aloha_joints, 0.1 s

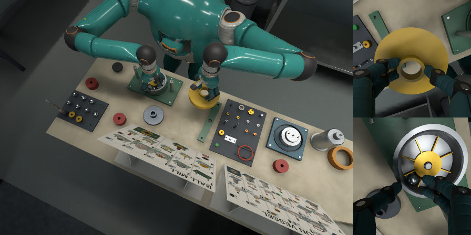R joints 111 43 -67 118 -84 95 122, 372 -13 75, 0 -1 -100, -92 38 0, 33, tips 0 -26 145, 12 24 147, -12 24 146. L joints 116 88 -60 129 -62 99 -48, 361 228 184, 0 0 -100, -50 -87 0, 37, tips 0 27 145, 12 -27 146, -12 -27 146. Torso joints 404. Base. Camera 756 271 917, -31 -13 -94, -39 92 0
[2.016, 1.532, -1.039, 2.250, -1.084, 1.736, -0.837, 0.29, 0.000, 0.027, 0.145, 0.012, -0.027, 0.146, -0.012, -0.027, 0.146, 1.937, 0.744, -1.169, 2.057, -1.458, 1.660, 2.138, 0.26, 0.000, -0.026, 0.145, 0.012, 0.024, 0.147, -0.012, 0.024, 0.146, 0.404, 0.000, 0.000, 0.000]

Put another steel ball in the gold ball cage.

[2.018, 1.532, -1.039, 2.249, -1.083, 1.738, -0.836, 0.17, 0.000, 0.003, 0.136, 0.012, -0.008, 0.140, -0.012, -0.008, 0.140, 1.957, 0.759, -1.147, 2.048, -1.426, 1.678, 2.125, 0.29, 0.000, -0.028, 0.145, 0.012, 0.026, 0.147, -0.012, 0.026, 0.146, 0.404, 0.000, 0.000, 0.000]
